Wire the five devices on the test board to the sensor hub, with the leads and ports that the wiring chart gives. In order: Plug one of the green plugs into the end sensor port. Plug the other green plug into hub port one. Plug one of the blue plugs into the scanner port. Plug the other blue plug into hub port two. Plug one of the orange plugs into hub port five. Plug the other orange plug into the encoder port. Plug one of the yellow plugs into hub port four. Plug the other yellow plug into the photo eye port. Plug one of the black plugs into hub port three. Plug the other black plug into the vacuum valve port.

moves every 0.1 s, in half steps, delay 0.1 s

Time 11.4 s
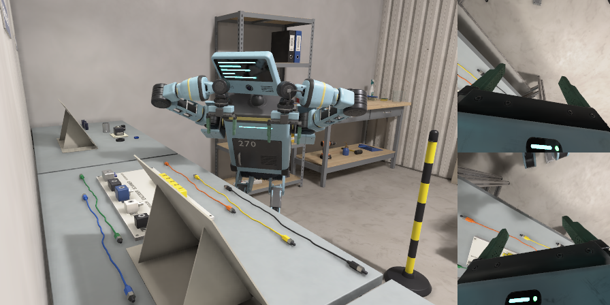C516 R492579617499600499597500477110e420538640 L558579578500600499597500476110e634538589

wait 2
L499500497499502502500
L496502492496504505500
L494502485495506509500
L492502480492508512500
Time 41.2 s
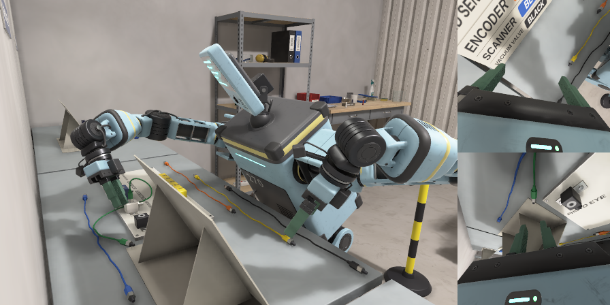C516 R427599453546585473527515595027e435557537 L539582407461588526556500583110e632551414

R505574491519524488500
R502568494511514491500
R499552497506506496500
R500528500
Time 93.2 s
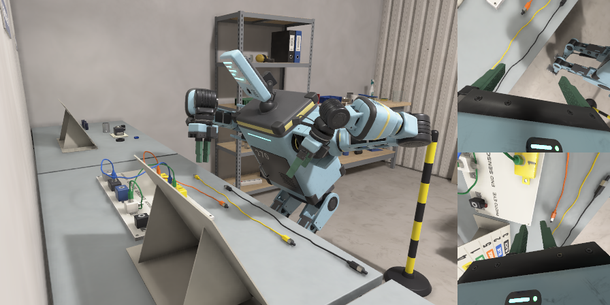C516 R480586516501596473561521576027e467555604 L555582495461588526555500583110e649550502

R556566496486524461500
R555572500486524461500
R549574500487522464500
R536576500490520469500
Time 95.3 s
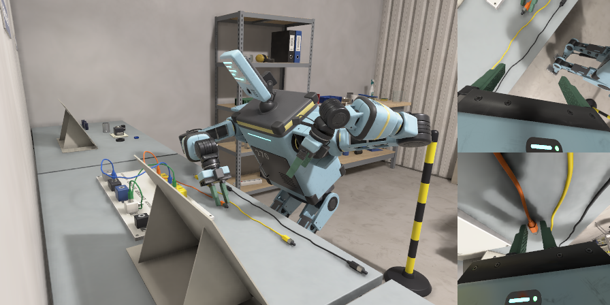C516 R496622516530584454584500555027e457588614 L555582495461588526555500583110e649550502

hold
R502502501500500500500
hold
hold
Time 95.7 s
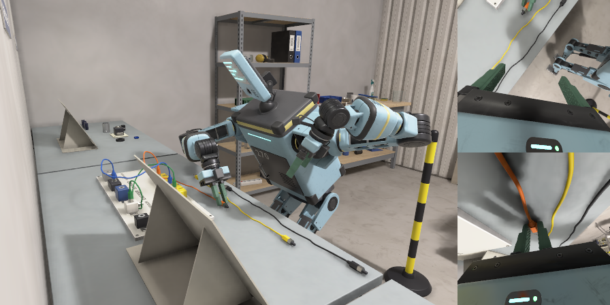C516 R496622516530584454584500555016e457588614 L555582495461588526555500583110e649550502

hold
Re496484501
Re493472502
Re494466500
R500492500
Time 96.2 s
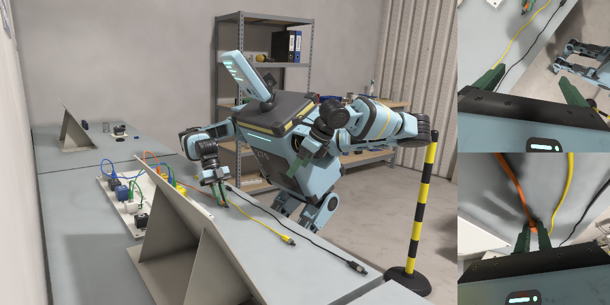C516 R496622516530584454584500555016e456583614 L555582495461588526555500583110e649551502

R498462499501500503500e499464497
R494426500502496507500e502446494
R486400504504486518500e508426488
R477388505507478528500e520412479
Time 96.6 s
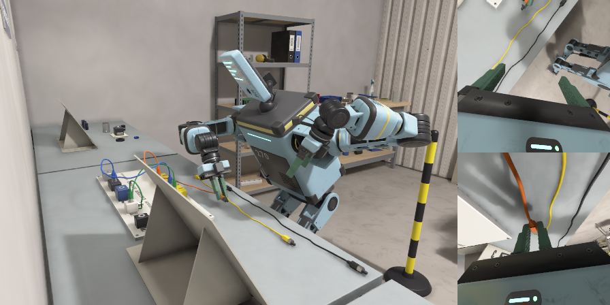C516 R495612516527586456582503557016e456572612 L555582495461588526555500583110e649550502

R470382502509474535500
R467382503508472539500
R465386505507470541500
R458390505509470541500
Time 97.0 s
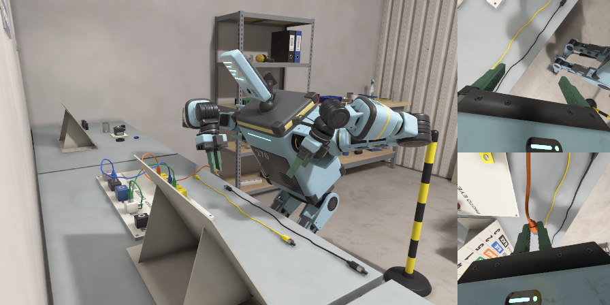C516 R488586517511593466566519573016e464551607 L555582495461588526555500583110e649550502

R446408505509472541500e549418492
R426432506507472541500e539426503
R401458510507472541500e519456507
R384480511507472541500e501484511
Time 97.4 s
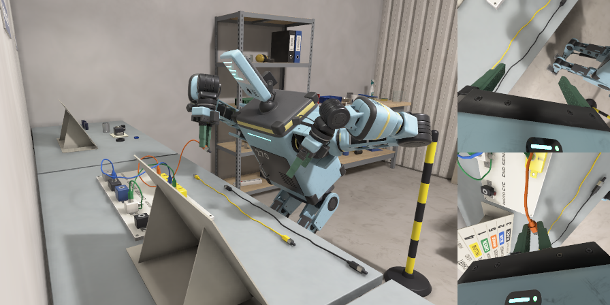C516 R474567518488595472540530586016e472537607 L555582495461588526555500583110e649550502

R375494512507472541500
R373500511509472541500
R373502511509470541500
R373502511507470542500
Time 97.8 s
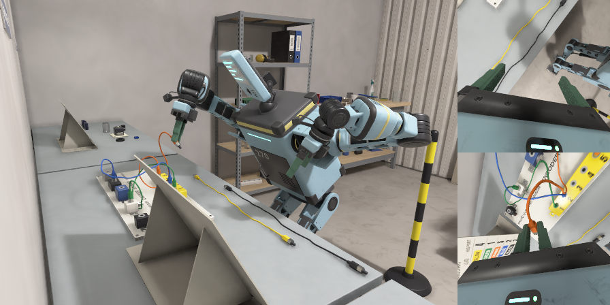C516 R446566521465590474511531594016e469537610 L555582495461588526555500583110e649550502

R375504512507472542500
R380512511507472541500
R391530509509472541500
R404550507509472541500
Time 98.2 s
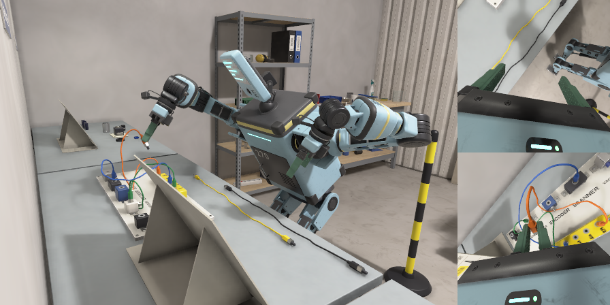C516 R419567524445578470481523595016e462541616 L555582495461588526555500583110e649550502

R422570507507470541500
R437586506506472538500
R454590503505476534500
R472584503505482527500
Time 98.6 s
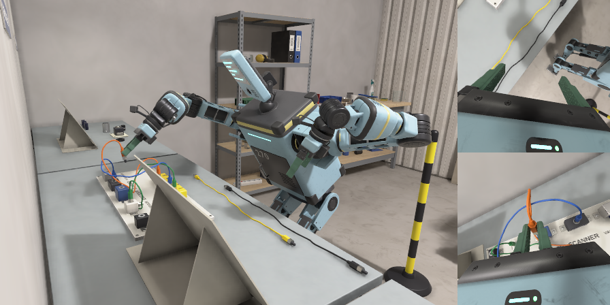C516 R403583526432562461456508590016e453549623 L555582495461588526555500583110e649550502

R487568502504488518500e488522511
R498548499501492509500e492518506
R500524500e495512502
R500508500500500500500
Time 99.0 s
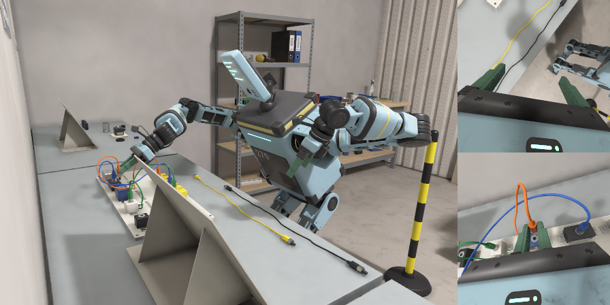C516 R401597526429555456448500585016e451554625 L555582495461588526555500583110e649550502

R500500500
hold
R503502499
R506508494
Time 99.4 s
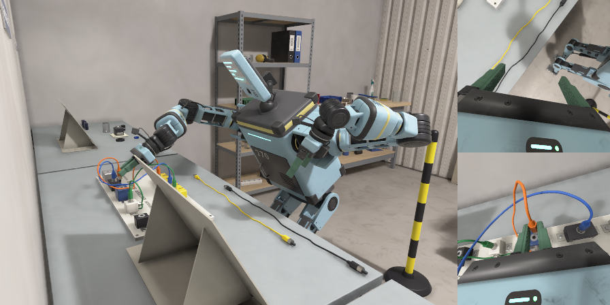C516 R401597526428555457448500586016e451554625 L555582495461588526555500583110e649550502

R510512489
R507514492
R503514497
R501510498
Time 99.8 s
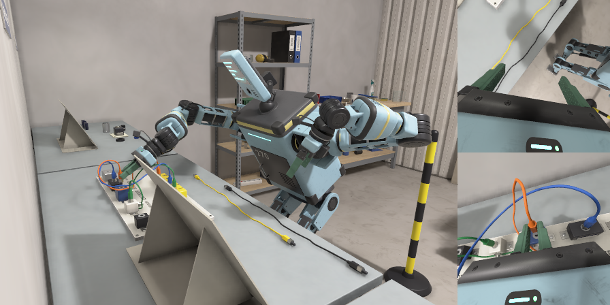C516 R402600524428555457448500586016e452555623 L555582495461588526555500583110e649550502

hold
hold
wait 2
R500502500
R500506500
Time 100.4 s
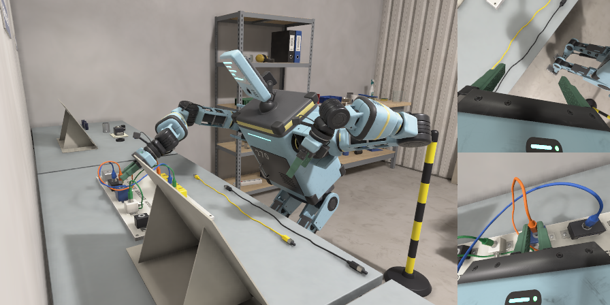C516 R403601524428555457448500585016e452556623 L555582495461588526555500583110e649550502

R500510500
R500512500
R500512500
R499512502
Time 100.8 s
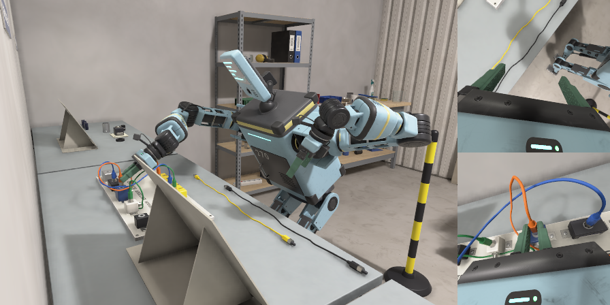C516 R402602524428554456448500585016e451557623 L555582495461588526555500583110e649550502

R499516502
R500520500
R500520500
R498524499
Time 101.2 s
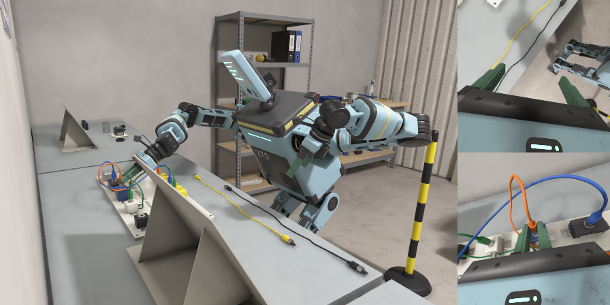C516 R403603524428553456448500585016e451558623 L555582495461588526555500583110e649550502

R497528501503500497500
R497530501
hold
hold
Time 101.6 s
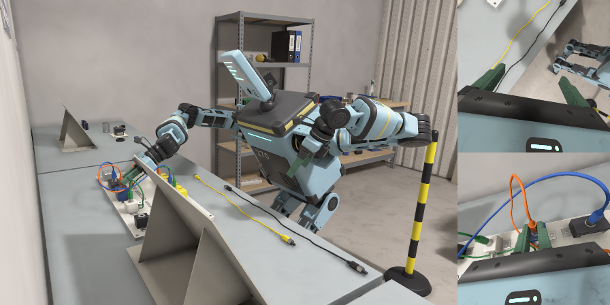C516 R403605524428553456448500585016e451559622 L555582495461588526555500583110e649550502

hold
R498514499
R498508499
R497502501
R497496501
R497494501
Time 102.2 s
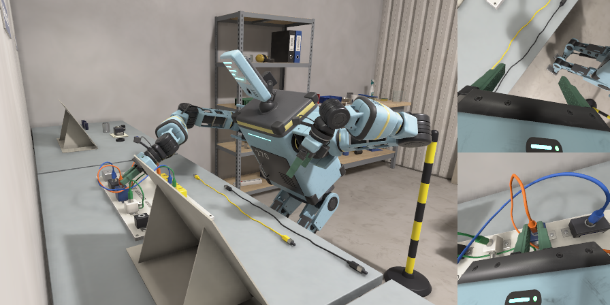C516 R402605524428555456448500585016e451558622 L555582495461588526555500583110e649550502

hold
hold
R500500500500500500500
hold
hold
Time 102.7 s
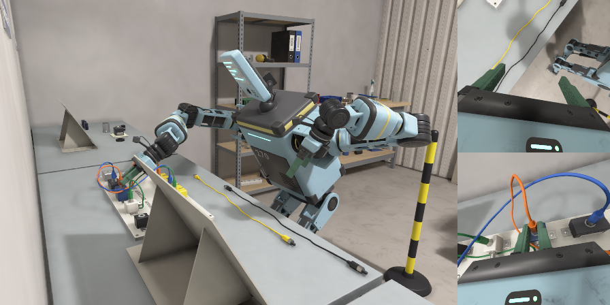C516 R402605524429556457448500585016e451558622 L555582495461588526555500583110e649550502

hold
R500500500500500500510
R500500500500500500508
hold
hold
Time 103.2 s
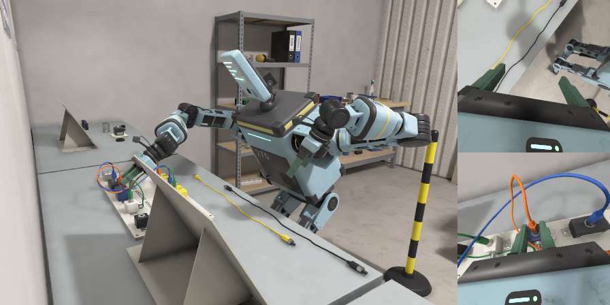C516 R402605524429556457448500585024e451558622 L555582495461588526555500583110e649550502

R509494505
R530476519499500502500
R550456532
R570442543
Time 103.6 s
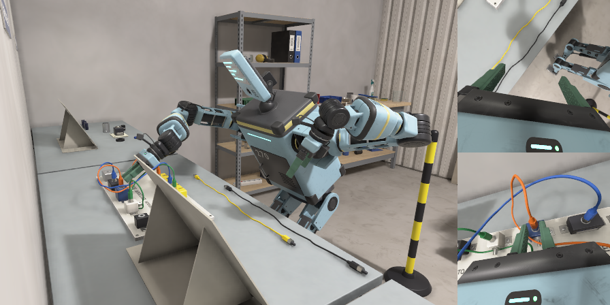C516 R408599528429555456448500585024e450554627 L555582495461588526555500583110e649550502

R582434549503500499500e501434545
R584428552507498498500
R578424550514492496503
R563420545523482493500
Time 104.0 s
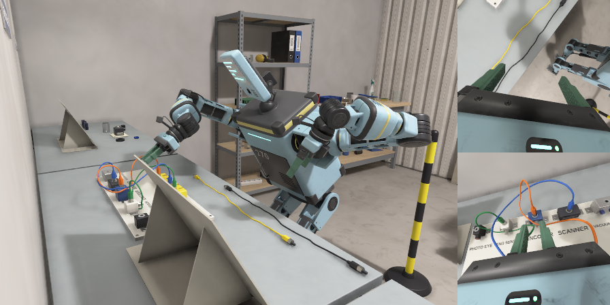C516 R426584539430557457445496584027e451540637 L555582495461588526555500583110e649550502

R547420542533476490500
R539432539539472490500e507472530
R535446540542470489500
R538462545540470488500e502488518
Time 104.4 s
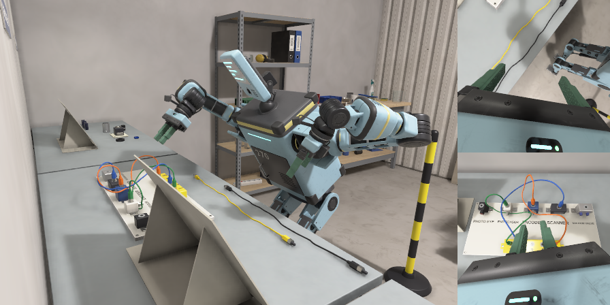C516 R435569548443573463429480568027e453532644 L555582495461588526555500583110e649550502

R545474554539470490500e496498518
R549488561539470490500e496500518
R551494566540472488500e502490520
R554498569539472490500
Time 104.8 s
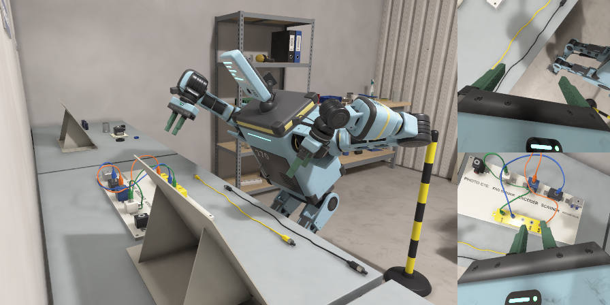C516 R446565561456586475415469543027e453531648 L555582495461588526555500583110e649550502

R554502569539470490500
R549512566542472489500
R545522560542472489500
R540534550539470490500e501500496
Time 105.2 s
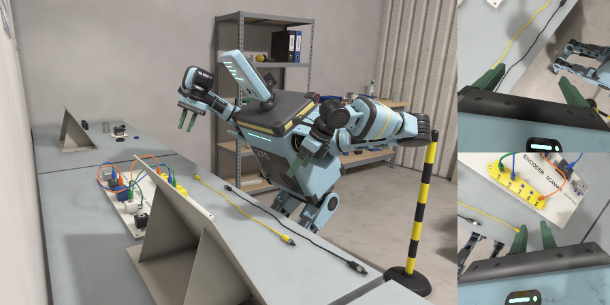C516 R457567575466594494407467513027e453529651 L555582495461588526555500583110e649550502

R532550541539472490500e502500488
R525564532539472490500e498512476
R517576523539472490500e493526466
R513584517539472490500e491534459
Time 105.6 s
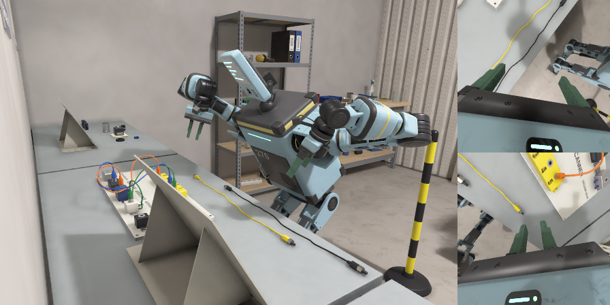C516 R462581582472595515405474484027e452532646 L555582495461588526555500583110e649551502

R512586515539472490500e493536453
R512588515539472490500e499532449
R510588514537474491500e509516450
R507586511530478491500e510516453
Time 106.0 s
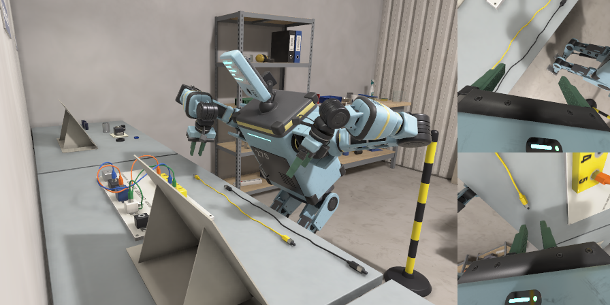C516 R465600586473589537410490458027e452538636 L555582495461588526555500583110e649550502

R504578506523482493500e506524458
R501564503516488497500e508518465
R500546500509494499500e510504476
R500520500503498499500e505498491
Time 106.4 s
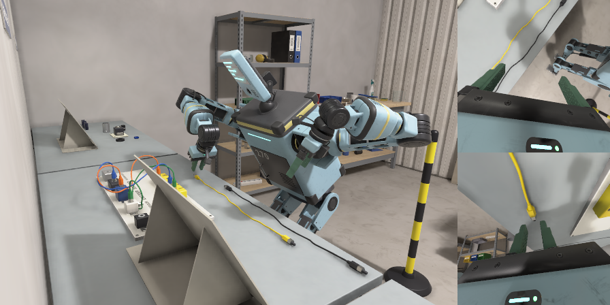C516 R465615587471584547414499449027e454542628 L555582495461588526555500583110e649550502

R500504500
hold
hold
R501508504500500500497
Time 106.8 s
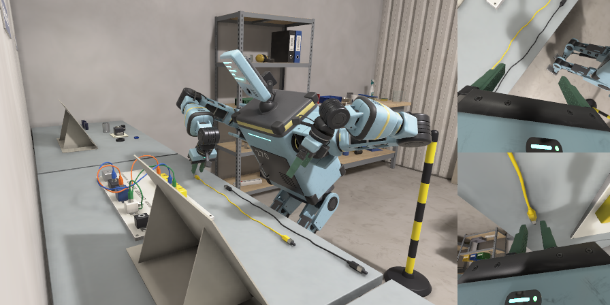C516 R465615587472584547414500449027e454541628 L555582495461588526555500583110e649550502

R501518509
R500524506
R501524504
R509516505
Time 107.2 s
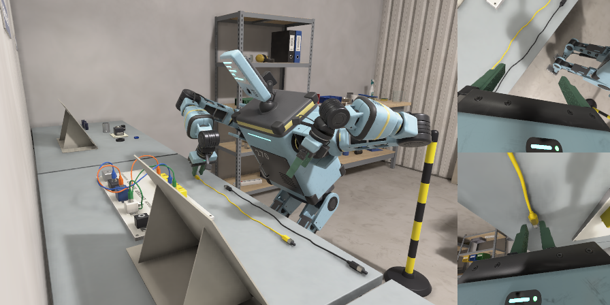C516 R465620588472584547414500449024e453544628 L555582495461588526555500583110e649550502

R514510507
R512510508
R508510507
hold
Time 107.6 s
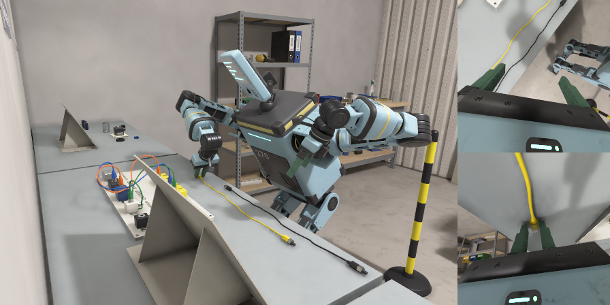C516 R468622590472584547414500449024e453545627 L555582495461588526555500583110e649550502

hold
R501500498500500500476
hold
hold
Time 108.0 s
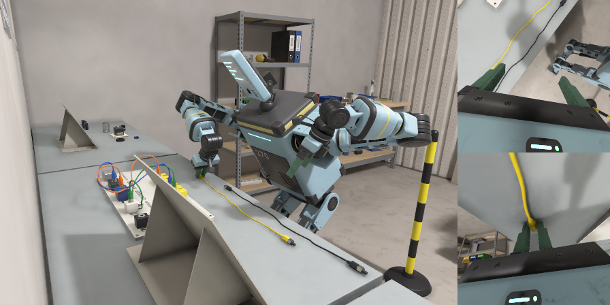C516 R468622590472584547414500449016e453545627 L555582495461588526555500583110e649550502

hold
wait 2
R500468500498500499500
R498432499494502498500
R496404499483508494500e502444556
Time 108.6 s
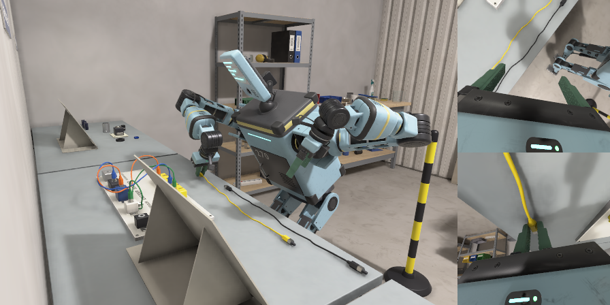C516 R468615589473585545414499449016e453541630 L555582495461588526555500583110e649550502

R493390496470512488500
R492382493461514484500
R490382492457516485500
R488384492457518485500e501470589
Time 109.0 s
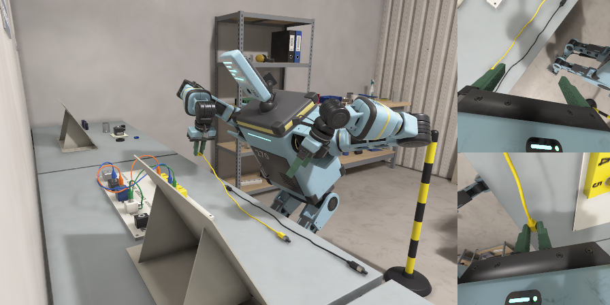C516 R466590588485597521409495459016e452531650 L555582495461588526555500583110e649550502

R489384490457518485500e499488578
R489382488457518485500e492506565
R485386488457518485500
R474398478456520487500e491514537
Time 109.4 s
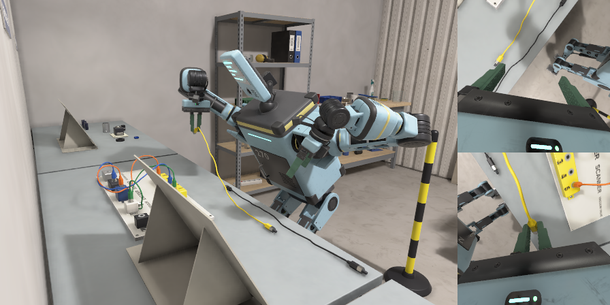C516 R464564585497599489404494474016e452530665 L555582495461588526555500583110e649550502

R462418464457522489500
R441448444458526492500e486526504
R427474430461532497500e480536489
R418498425462534500500e482536492
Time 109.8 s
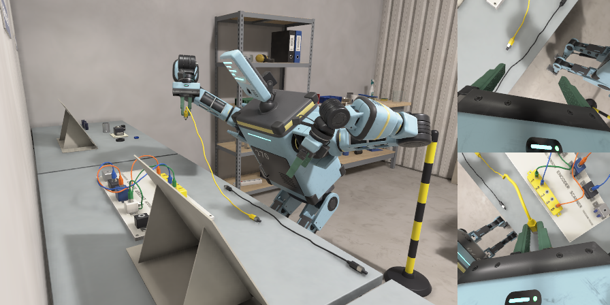C516 R452551574497591459400495496016e449535666 L555582495461588526555500583110e649550502

R420516426463536502500
R432540439465538505500
R447564452468540508500
R461588465471544509500
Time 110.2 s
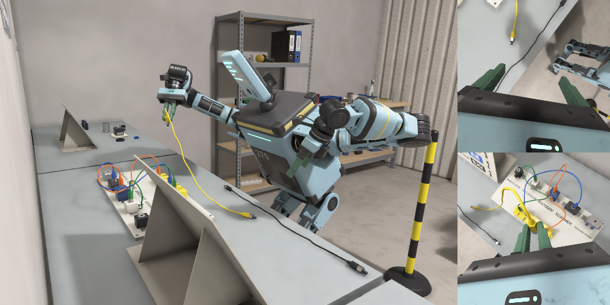C516 R436558561480577440403494525016e445543667 L555582495461588526555500583110e649550502

R474606476474544508500
R482616483476544509500
R487616487476542509500
R491606490478536507500
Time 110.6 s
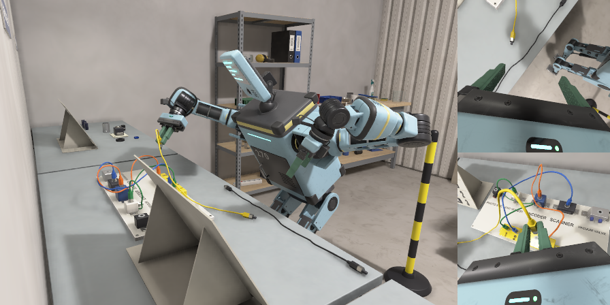C516 R432582557455563437417497556016e442553667 L555582495461588526555500583110e649550502

R494594494484528505500e487556476
R497576497488520504500e492542480
R498556499492512504500
R500532500497506501500
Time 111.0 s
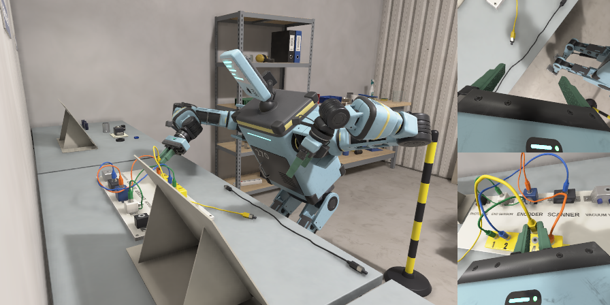C516 R431600556443555439427500568016e440563663 L555582495461588526555500583110e649551502

hold
hold
hold
R504506499
R510512497499500502500
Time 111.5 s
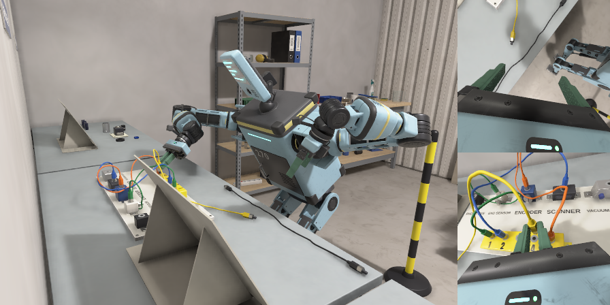C516 R432601556443555439428501569016e440564662 L555582495461588526555500583110e649550502

R512516496
R512516496
R507514498
R502512501
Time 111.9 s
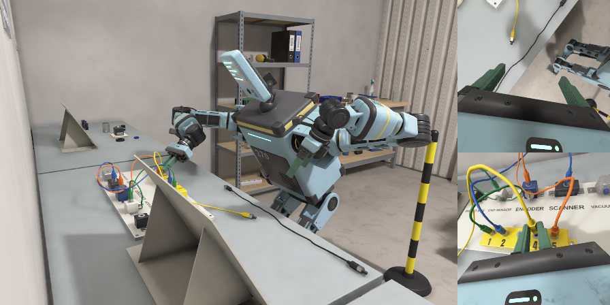C516 R434604555442554439428500569016e440566661 L555582495461588526555500583110e649550502

hold
hold
hold
R500502500
R501504498
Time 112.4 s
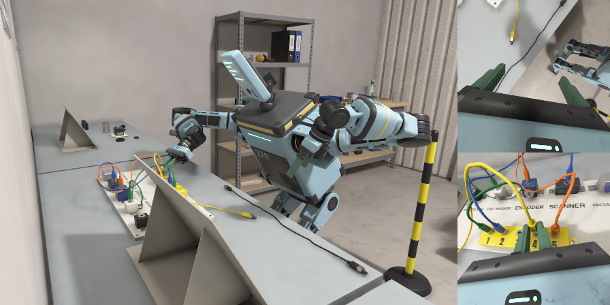C516 R434605555442554439428500569016e440567661 L555582495461588526555500583110e649550502

R501508498
R500510500
R500510500
R500510500
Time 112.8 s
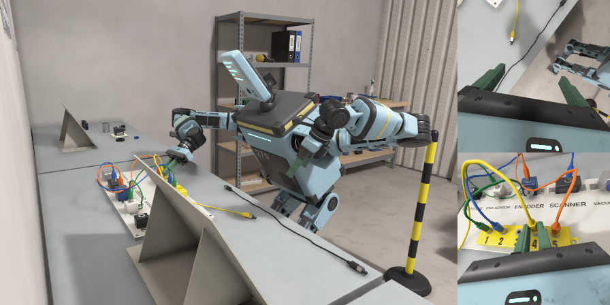C516 R434607555442554439428500569016e439568660 L555582495461588526555500583110e649550502

R500512500
R500514500
R500518500
R500518500503500499500
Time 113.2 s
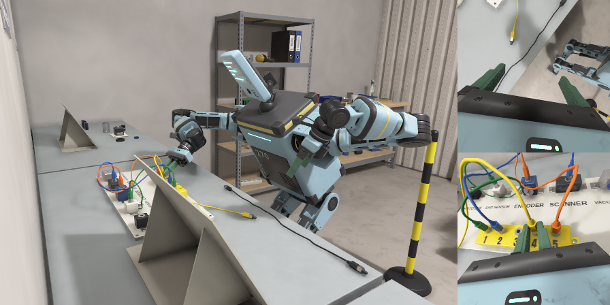C516 R434608555442553439428500569016e439570660 L555582495461588526555500583110e649550502

R500522500
R500524500e500504494
R498526499e500502494
hold
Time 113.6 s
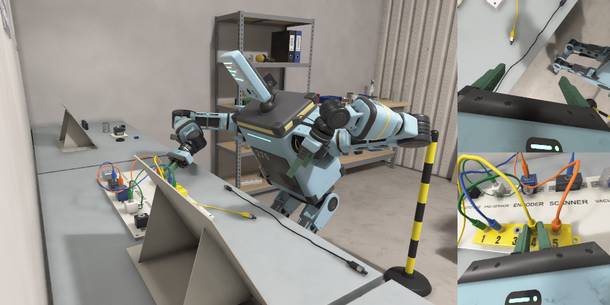C516 R434609555441553439428500569016e439570660 L555582495461588526555500583110e649551502

hold
hold
R500512500 Le502490501
R500508500
R500502500
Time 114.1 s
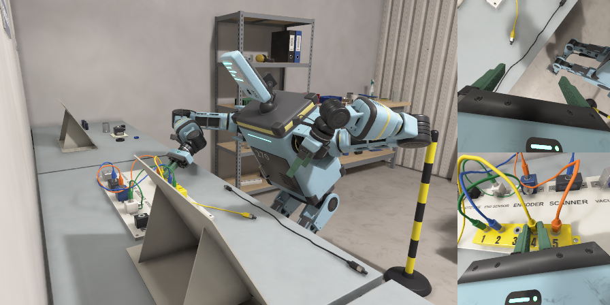C516 R434609555442553439428500569016e439569660 L555582495461588526555500583110e649550502

R500498500
R500496500
hold
hold
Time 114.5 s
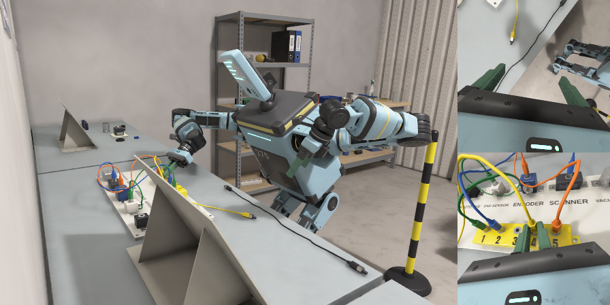C516 R434609555442555439428500569016e439568660 L555582495461588526555500583110e649550502

R500496500499500502510
R500496500499500502508
hold
hold
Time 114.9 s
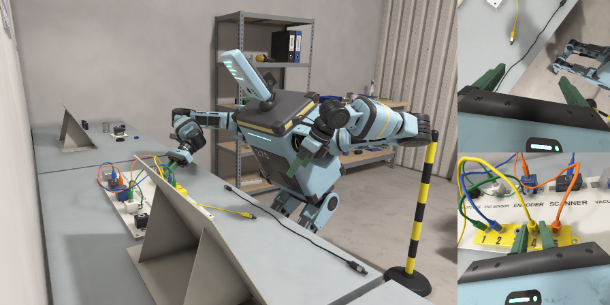C516 R434608555442554439428500569024e440568660 L555582495461588526555500583110e649550502

R509492511
R528476531
R545454547501502498500e500466530
R558434560502504494500 Le500500500
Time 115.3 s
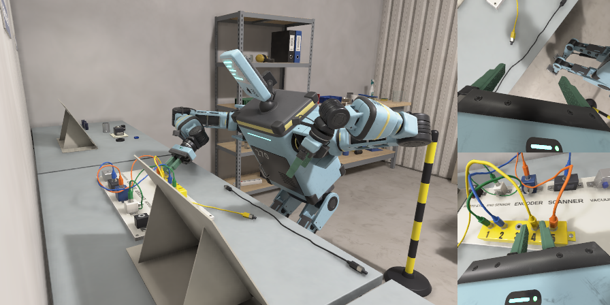C516 R439603561442554439428500569024e440565664 L555582495461588526555500583110e649551502

R549416553503510484503
R528398531504518470500
R513398513505524460500
R508394501506526458500
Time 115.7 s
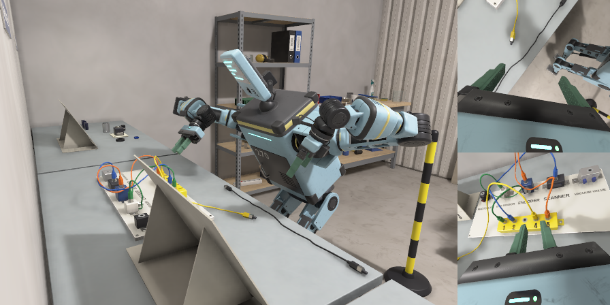C516 R446582569447567448438512578027e442551667 L555582495461588526555500583110e649550502

R513404494507526456500
R522418486505528455500e521446452
R534442474506528458500
R552466459506526458500
